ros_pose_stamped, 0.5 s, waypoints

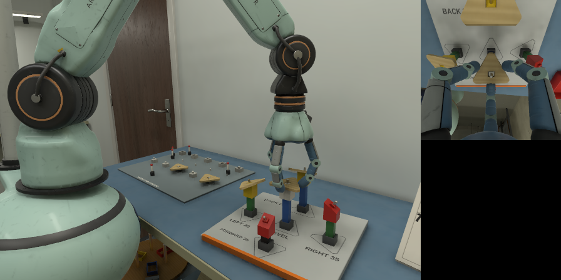R 330 -300 124, -1 0 -100, -39 -92 0, 42, tips 0 -29 147, 26 14 147, -25 15 148. Base. Camera -153 -591 348, 66 72 -23, 73 -68 -4
pose: {position: {x: 0.3296, y: -0.2999, z: 0.1243}, orientation: {x: 0.980, y: -0.201, z: -0.005, w: 0.001}}
gripper: {position: 0.0422}
thumb: {thumb_x: 0.0000, thumb_y: -0.0287, thumb_z: 0.1468}
index: {index_x: 0.0256, index_y: 0.0145, index_z: 0.1474}
middle: {middle_x: -0.0253, middle_y: 0.0145, middle_z: 0.1479}
base: {forward: 0.0000, left: 0.0000, turn_left: 0.000}

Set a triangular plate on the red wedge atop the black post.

gripper: {position: 0.0631}
thumb: {thumb_x: 0.0000, thumb_y: -0.0400, thumb_z: 0.1467}
index: {index_x: 0.0336, index_y: 0.0195, index_z: 0.1464}
middle: {middle_x: -0.0343, middle_y: 0.0197, middle_z: 0.1463}
